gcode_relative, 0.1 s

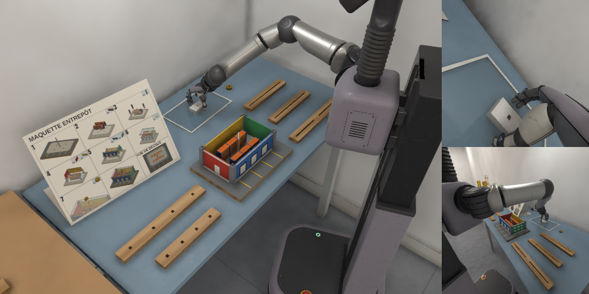R 630 -235 762, 0 0 -100, 93 -36 0, 58, tips 12 4 105, 20 75 106, 5 75 106, -9 34 55. Base. Camera 123 1002 1809, 23 -68 -69, -95 -31 -1

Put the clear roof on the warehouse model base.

G4 P0
